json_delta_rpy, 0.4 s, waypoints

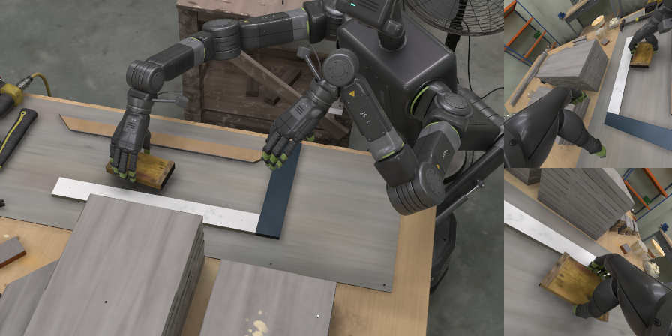R 765 -128 845, 0 0 -100, 80 60 0, 74, tips 16 3 125, 21 92 126, 4 92 125, -12 92 121, -27 90 109. L 532 166 1045, 0 0 -100, -100 0 0, 96, tips 15 12 123, 21 -106 124, 4 -106 125, -13 -107 122, -28 -104 102. Camera 1246 1077 2299, -37 -54 -75, -84 54 2

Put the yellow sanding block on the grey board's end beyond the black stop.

{"right": {"position": {"x": -127.6, "y": 89.6, "z": 21.0}, "rotation": {"roll": 0.4, "pitch": 0.1, "yaw": 2.4}, "grip": 0.62, "thumb": {"thumb_x": -1.0, "thumb_y": 31.0, "thumb_z": -3.0}, "index": {"index_x": -0.1, "index_y": -16.0, "index_z": 0.1}, "middle": {"middle_x": 0.1, "middle_y": -7.9, "middle_z": -0.2}, "ring": {"ring_x": 0.1, "ring_y": -4.9, "ring_z": 0.1}}, "left": {"position": {"x": -0.1, "y": -0.1, "z": -0.1}}}
